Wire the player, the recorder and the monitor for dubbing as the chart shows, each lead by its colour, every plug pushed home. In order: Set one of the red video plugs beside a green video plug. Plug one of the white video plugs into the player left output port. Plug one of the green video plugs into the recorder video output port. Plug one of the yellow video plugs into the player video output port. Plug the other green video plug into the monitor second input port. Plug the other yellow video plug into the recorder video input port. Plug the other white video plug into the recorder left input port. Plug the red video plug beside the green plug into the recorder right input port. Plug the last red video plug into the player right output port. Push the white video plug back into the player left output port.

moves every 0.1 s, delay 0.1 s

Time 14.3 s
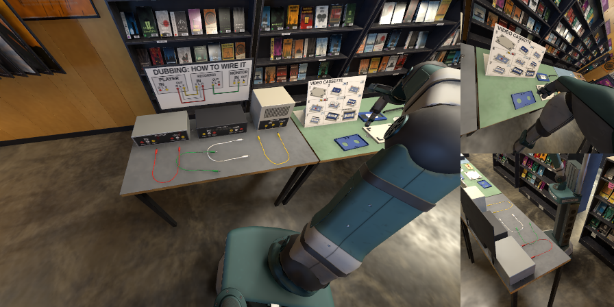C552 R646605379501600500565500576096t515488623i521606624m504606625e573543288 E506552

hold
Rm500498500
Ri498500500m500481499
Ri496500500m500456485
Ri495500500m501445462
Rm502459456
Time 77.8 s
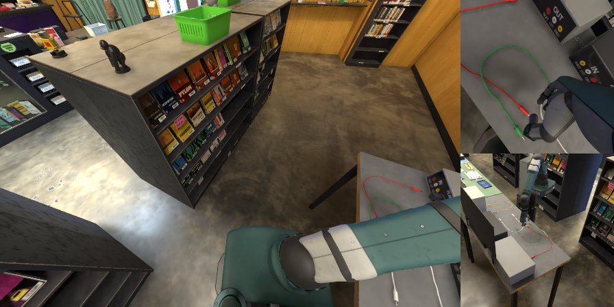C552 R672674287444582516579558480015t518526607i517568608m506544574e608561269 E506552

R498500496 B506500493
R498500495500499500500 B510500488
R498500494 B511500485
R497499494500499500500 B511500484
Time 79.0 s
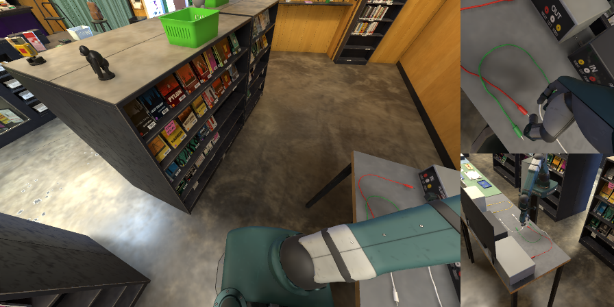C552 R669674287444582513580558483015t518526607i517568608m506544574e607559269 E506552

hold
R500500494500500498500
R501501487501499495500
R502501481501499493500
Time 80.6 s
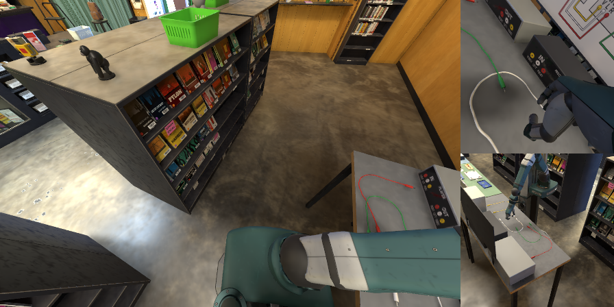C552 R675676247487599503598513486014t518526607i517568608m506544574e599551253 E506552

R502502475495499492500
R501501479496500494500
R502501483497500495500
R501501489498500497500
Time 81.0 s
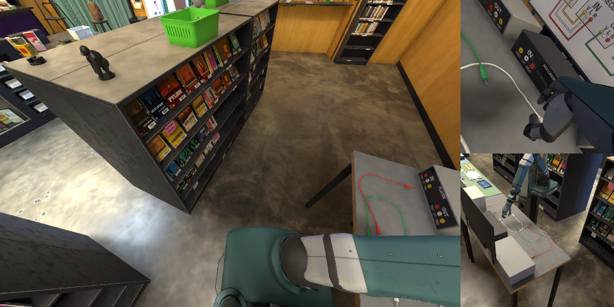C552 R676677238497600497599502486014t518526607i517568608m506544574e598552249 E506552

hold
hold
hold
B503500496
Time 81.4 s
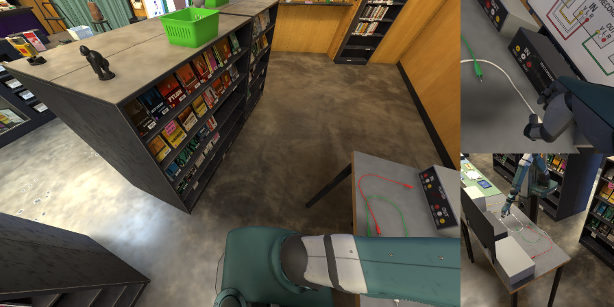C552 R677677235499600495599500486014t518526607i517568608m506544574e599552248 E506552

B511500487
B523499472
R500500501 B535499457
B545498445
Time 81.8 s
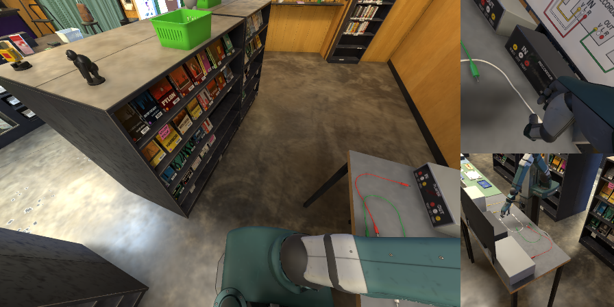C552 R677677236499600495599500486014t518526607i517568608m506544574e598552248 E506552

R500500500 B554497435
B560496426
R500500500 B564495422
B565495422
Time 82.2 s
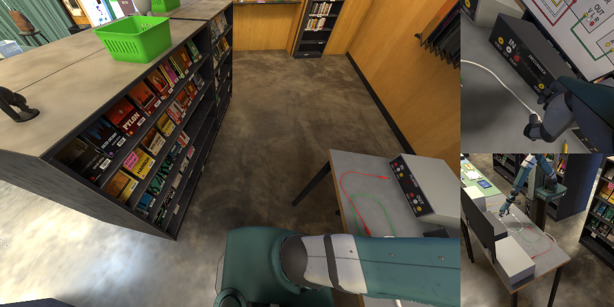C552 R677677235499600495599500486014t518526607i517568608m506544574e598552246 E506552

R500500499500500500500 B564495425
B560496430
B554497436
B545497447
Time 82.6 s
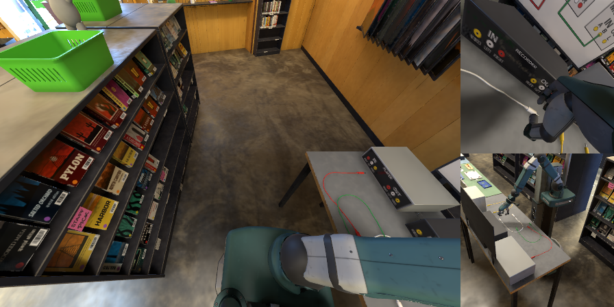C552 R677677235499600495599500486014t518526607i517568608m506544574e599552248 E506552

B535498458
R500500499 B523499473
R500500500 B511499489
R500500500
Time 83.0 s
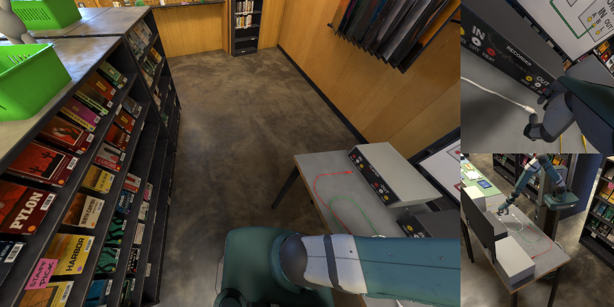C552 R676677235499600495599500486014t518526607i517568608m506544574e598552247 E506552

hold
hold
hold
B500500500 E495500
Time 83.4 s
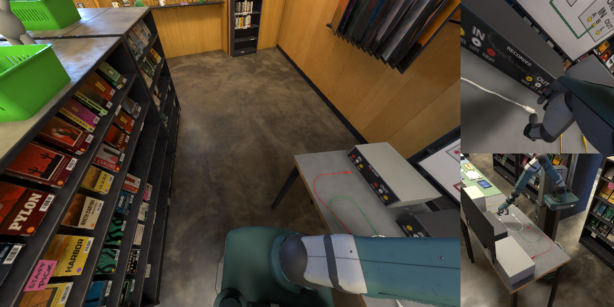C552 R677677235499600495599500486014t518526607i517568608m506544574e598552248 E506552

E477500
E448500
E415500
E383499
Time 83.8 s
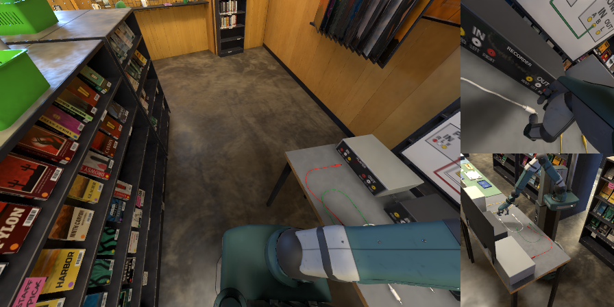C552 R675677255500600495600500498014t518526607i517568608m506544574e596552259 E499552

E359499
E343499
E337499
E342500
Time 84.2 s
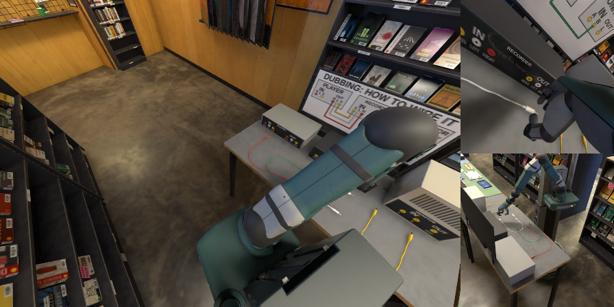C551 R635677346502600496585500552014t518526607i517568608m506544574e567552306 E466552

E357500
E381500
E413499
E448499
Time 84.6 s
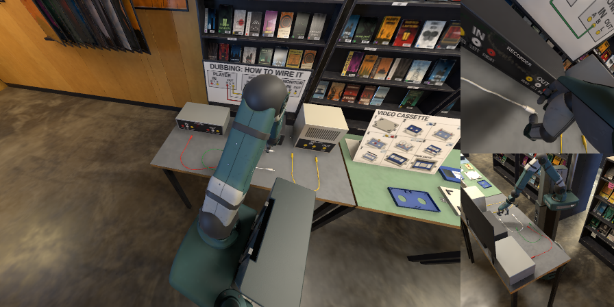C551 R551677401504600498542500591014t518526607i517568608m506544574e515552330 E433552

hold
hold
hold
hold
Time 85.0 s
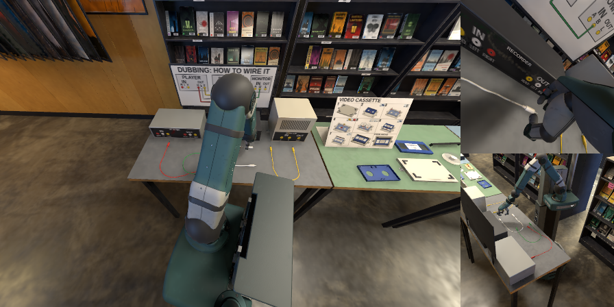C551 R528677406505600498530500595014t518526607i517568608m506544574e503552331 E425552

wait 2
R501502501
R503504503
R504505504
R504505505500500499500
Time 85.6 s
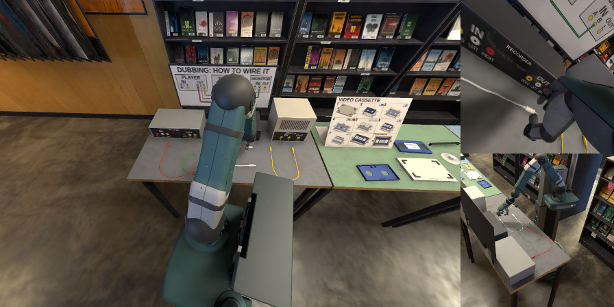C551 R529678407505600498530500595014t518526607i517568608m506544574e503553332 E425552

R505506506
R506508507
R507509507500500499500
R507510507
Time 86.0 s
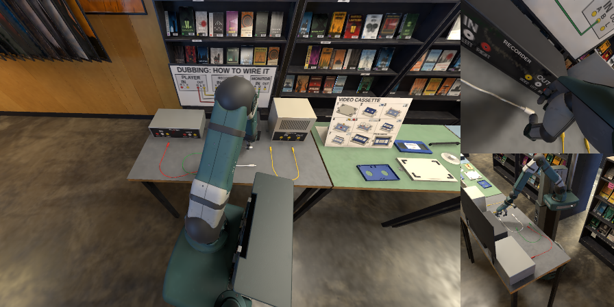C551 R531681409505600498530500595014t518526607i517568608m506544574e504555335 E425552

R506511507
R505513506501500499500
R503513504
R501513501
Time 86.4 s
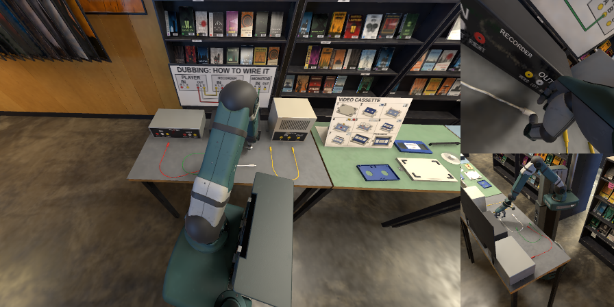C551 R534686412506600499530499595014t518526607i517568608m506544574e507559339 E425552

R501510500
R500509499
R500507500
R499506500
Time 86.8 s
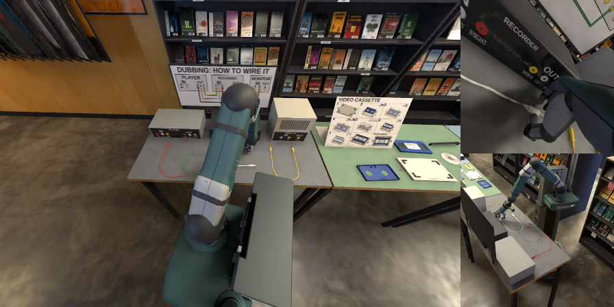C551 R534690412507600499530499595014t518526607i517568608m506544574e508562341 E425552

R500504500
hold
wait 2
R500501500t500504500i501495500
hold
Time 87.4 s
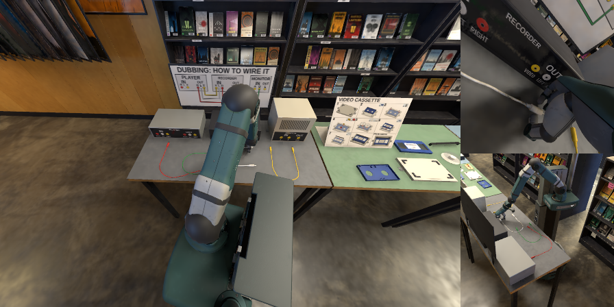C551 R534692412507600499530499595014t518526607i517568608m506544574e508564342 E425552

R500501500i501495500
Rt500502500i500495500
Rt500502500i500495500
Rt500502500i500495500
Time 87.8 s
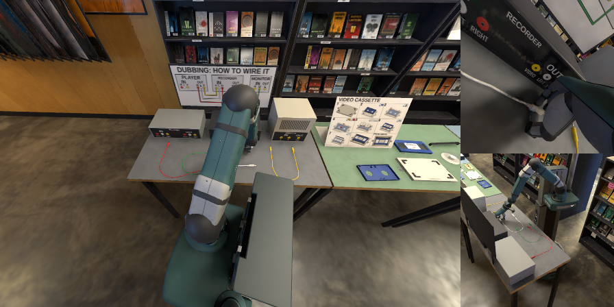C551 R534692412507600499530499595007t518530607i518562608m506544574e508564342 E425552

Rt500503500i501495500
Rt500503500i501495500
Rt500499499i500499499
Rt500501498i500498498m500500499
